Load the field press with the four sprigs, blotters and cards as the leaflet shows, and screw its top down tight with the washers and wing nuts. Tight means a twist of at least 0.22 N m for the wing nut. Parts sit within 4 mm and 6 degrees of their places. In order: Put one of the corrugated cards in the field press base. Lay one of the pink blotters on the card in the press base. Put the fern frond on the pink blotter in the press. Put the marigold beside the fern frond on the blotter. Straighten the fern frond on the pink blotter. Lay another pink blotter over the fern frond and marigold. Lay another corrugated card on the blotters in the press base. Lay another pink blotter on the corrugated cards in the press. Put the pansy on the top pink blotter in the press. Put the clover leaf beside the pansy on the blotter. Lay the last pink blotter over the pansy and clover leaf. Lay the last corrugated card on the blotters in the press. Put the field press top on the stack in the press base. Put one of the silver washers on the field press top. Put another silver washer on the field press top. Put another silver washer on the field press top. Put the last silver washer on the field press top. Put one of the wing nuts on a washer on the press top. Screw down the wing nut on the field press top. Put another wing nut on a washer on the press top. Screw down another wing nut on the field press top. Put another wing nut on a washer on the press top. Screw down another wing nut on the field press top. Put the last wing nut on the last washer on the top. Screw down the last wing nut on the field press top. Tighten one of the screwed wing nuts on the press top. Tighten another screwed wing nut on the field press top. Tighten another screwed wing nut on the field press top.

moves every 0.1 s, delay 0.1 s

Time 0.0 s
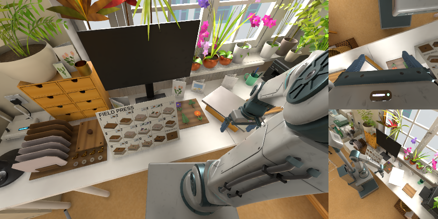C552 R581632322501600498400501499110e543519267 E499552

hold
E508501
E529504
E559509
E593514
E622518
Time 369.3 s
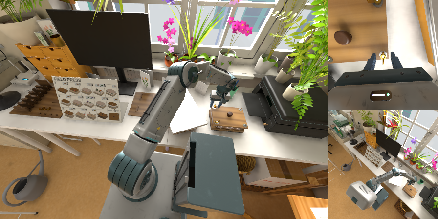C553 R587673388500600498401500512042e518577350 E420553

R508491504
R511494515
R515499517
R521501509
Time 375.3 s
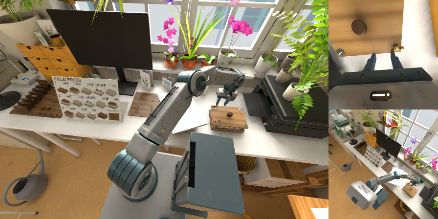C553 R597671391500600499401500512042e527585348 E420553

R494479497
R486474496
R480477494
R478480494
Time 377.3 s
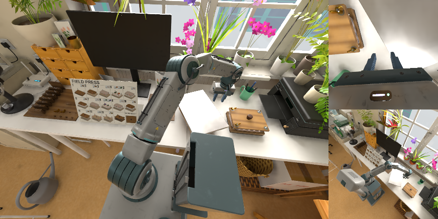C553 R587658388500600498401500512042e520570347 E420553

B559500500
B550500500
B539500500
B526500499
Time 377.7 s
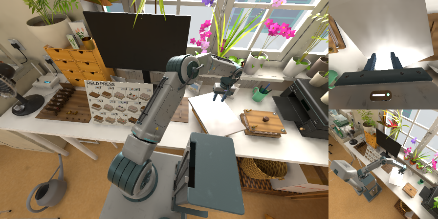C553 R587658388500600498401501512042e519570347 E420553

B512500500
hold
hold
R487498495500501500488 B500500500
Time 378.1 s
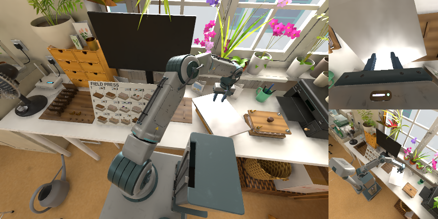C553 R587658388500600498401501512042e516569347 E420553

R471496490500503500500
R453493483500505500500
R443494477500506500500
R436495475500506500500
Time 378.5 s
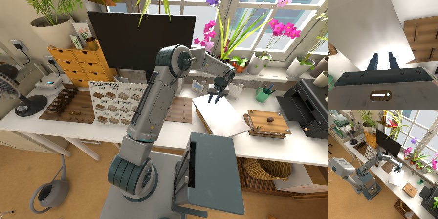C553 R573656383500600499402500517030e508561346 E420553

R433496475500506500500
R433495476499506500500
R433493476499506500500
R432493477499506501500
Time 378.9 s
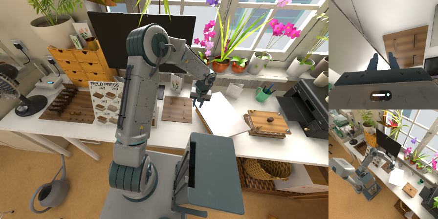C553 R546654373501600499403501526030e489544338 E420553

R431494479499506501500e458475472
R431496480499506500500e460478471
R431498481500506500500e464480468
R431498482500506501500
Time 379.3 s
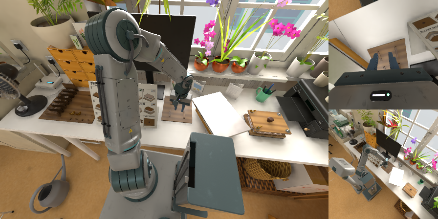C553 R514652363501600499406501535030e469531323 E420553

R431497483500506501500
R431497485499506500500
R432498486499505500500
R432499487500505500500
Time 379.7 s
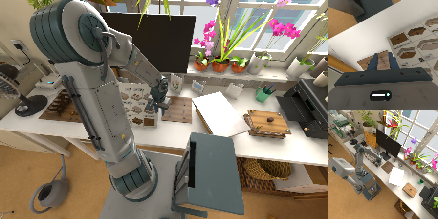C553 R489651357500600499409501542030e460527312 E420553

R432499487500505501500
R432499488500505501500
R432499489499505501500
R431500491499506501500
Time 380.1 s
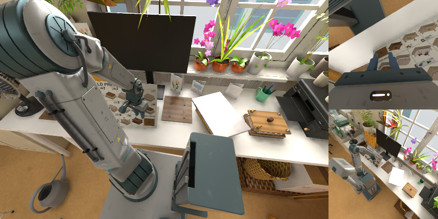C553 R461651352500600499413501548030e452524300 E420553

R430501492500506501500
R429503495500506500500
R429505498500506500500e461513491
R429509502500506501500e457518495
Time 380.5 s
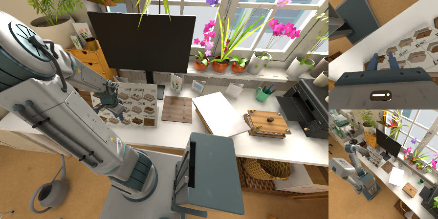C553 R428652349501600498418501557030e437527293 E420553

R430511506500506501500
R431513511500506501500
R431515516500506501500
R432517520500506501500
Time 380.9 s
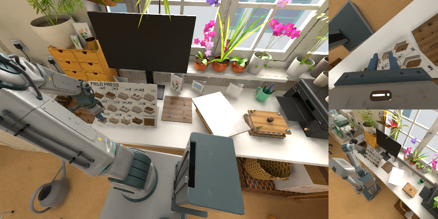C553 R403656352500600498422501563030e423534293 E420553

R432519523500506501500
R435522528500507501500
R439524532500507501500
R442526535500506501500
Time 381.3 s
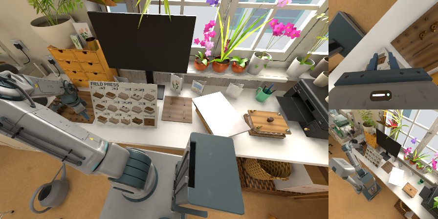C553 R376664362500600498429501570030e405550297 E420553

R444527536501506501500
R448529538501506501500
R452528538500506501500
R463522532500505501500
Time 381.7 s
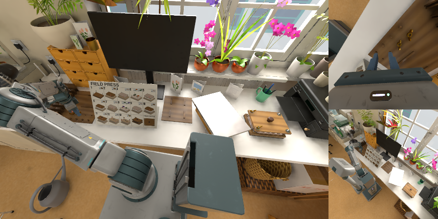C553 R353675376500600499435501576030e393573307 E420553

R475515524
R488507513501502501500
R496503506
R500500503500500501500
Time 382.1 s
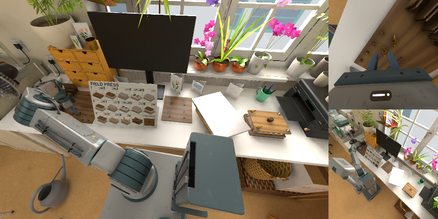C553 R343681383500600499438501579030e391589317 E420553

hold
hold
hold
hold
R500507501500499500500
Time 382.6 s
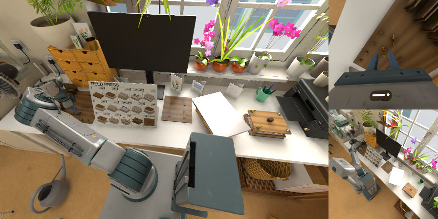C553 R344681384499600499438501578030e391589317 E420553

R499514501
R499518501500499500500
R499517500
R500515500
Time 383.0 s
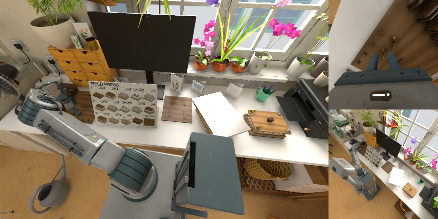C553 R343685384499600498437501578030e391592318 E420553

R500514500
R500508500
hold
hold
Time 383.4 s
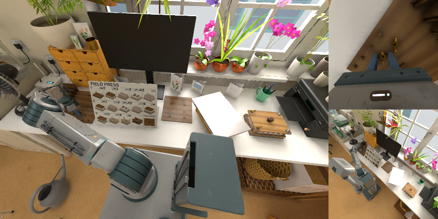C553 R343691384499600499437501578030e390596319 E420553

R500500500500499500470
hold
R500500501500500500500
hold
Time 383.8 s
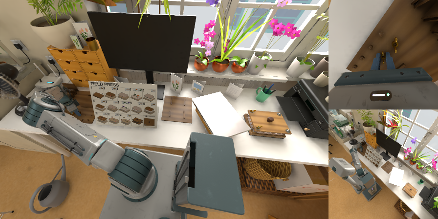C553 R343691384499600498436501577015e390596319 E420553

hold
hold
R503486498500499500500
R508472494500498500500
R522461483500494500500e503452476
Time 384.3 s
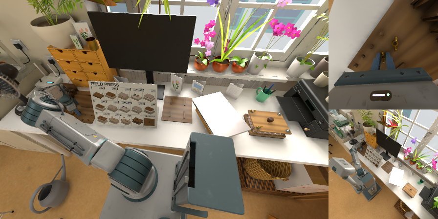C553 R344687384499600498436501577015e391594319 E420553

R536460473500489500500e508439468
R546458467500487500500
R550457467500487499500
R552457468500487499500
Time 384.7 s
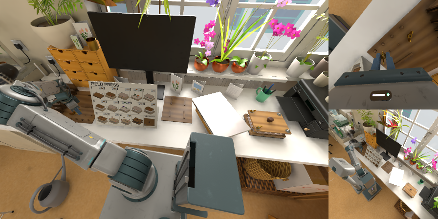C553 R359671373498600499425499566015e394571308 E420553

R552458468499486499500
R555460470499486499500
R558463474499485499500
R562468479500485499500
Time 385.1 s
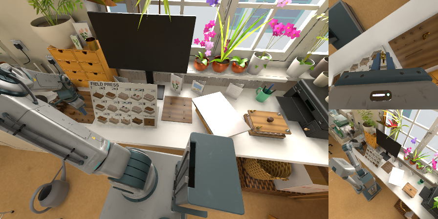C553 R381654360499600499414499551015e409546297 E420553

R565473483500485499500
R567478489500484499500
R569482495499484499500
R572487501499484499500
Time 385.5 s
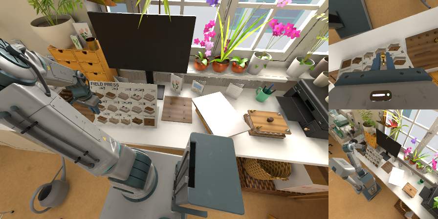C553 R412643354499600499404500527015e436527292 E420553

R574491504500484499500
R573494508500484499500
R572496512500485499500
R571500513500485499500
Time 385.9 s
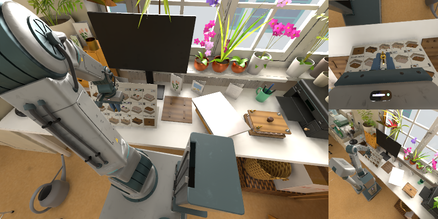C553 R438640356499600498400500507015e449523293 E420553

R572502513500485499500
R572502512500485499500
R572502512500485499500
R572501513500485499500
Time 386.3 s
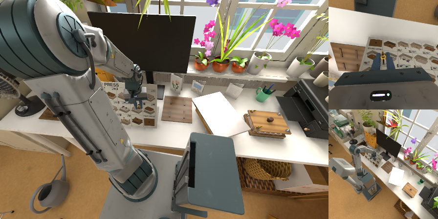C553 R468641361500600498401500486015e457522298 E420553

R572500515501485499500
R571500516501485499500
R570502517500484499500
R569505517500484499500e519516539
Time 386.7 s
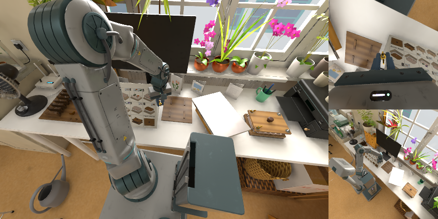C553 R498641367501600499406500465015e463525309 E420553

R570508517500484500500e524519540
R571510516500484500500
R571511517501483499500
R569512519501483499500
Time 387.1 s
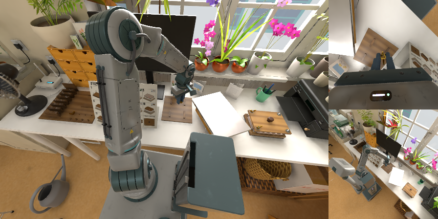C553 R527644374501600498417500444015e473533325 E420553

R567513520501483500500
R567514522501483500500
R568516524501483499500
R565517524500484499500
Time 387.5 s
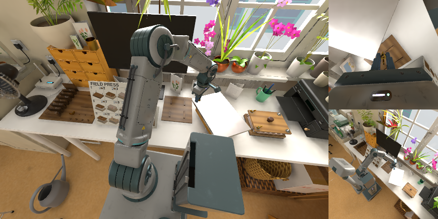C553 R556650382501600499433500426015e492544338 E420553

R560517523500484499500
R548514518501487499500
R533510513501491499500
R516505508
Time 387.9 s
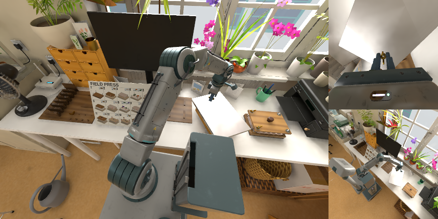C553 R580657391502600499450500413015e513563345 E420553

R505502504501498500500
hold
R499499499500500500500
R499499500
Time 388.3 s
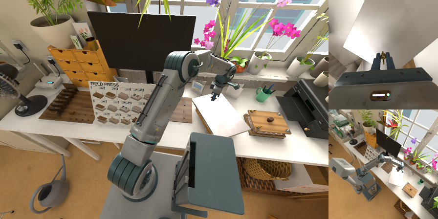C553 R581657392502600500452501412015e515565345 E420553

B496500500
B488500500
B477500500
B467500500
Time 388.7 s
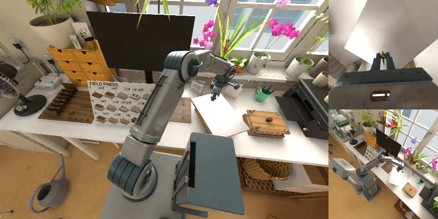C553 R581657392502600500452501412015e514565345 E420553

B459500500
B451500501
B444500501
B438500501
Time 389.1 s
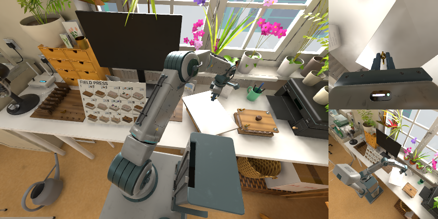C553 R581657392502600500452501412015e515565345 E420553

B434500501
B430500502
B428500502
B427500502
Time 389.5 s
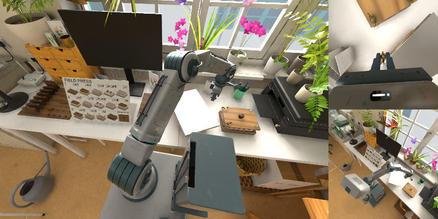C553 R581657392502600500452501412015e511565346 E420553

B428500501
B429500501
B432500501
B436500501
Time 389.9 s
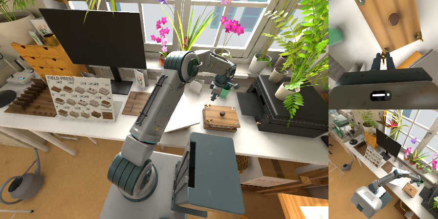C553 R581657392502600500452501412015e511565346 E420553

B442500501
B448500501
B456500501
B464500501
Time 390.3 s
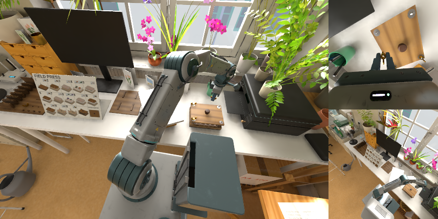C553 R581657392502600500452501412015e512565346 E420553

B474500501
B483500500
B492500500
hold
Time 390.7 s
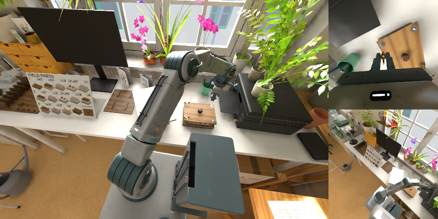C553 R581657392502600500452501412015e514565345 E420553

hold
hold
hold
R504508499500501500500
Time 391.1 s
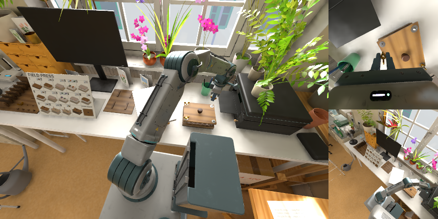C553 R581657392502600500452501412015e514565345 E420553

R507517497
R508523496500501500500
R506522497
R503519498
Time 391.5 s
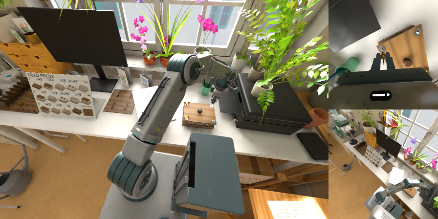C553 R584665391502600500451501413015e518569346 E420553

R501516499
R500509500
R500503500500501500500
hold
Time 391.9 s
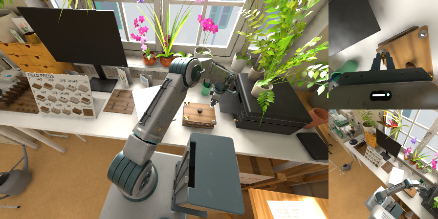C553 R584670390502600500451501413015e519571347 E420553

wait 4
R500500500
R501502500
R501505500
R500507500
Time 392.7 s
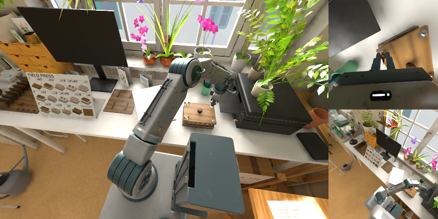C553 R585670390502600500450501413015e519572347 E420553

R500508500
R500508500
R500509500
hold
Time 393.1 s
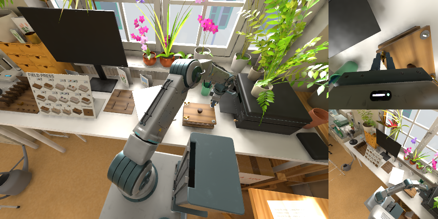C553 R585672391502600500450501413016e520573348 E420553

hold
hold
R501501500500500500527
hold
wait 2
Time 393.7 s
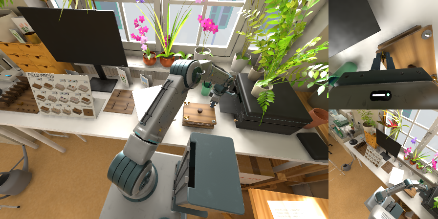C553 R584673391502600500450500413015e520574348 E420553

hold
hold
R500499500
R501493502
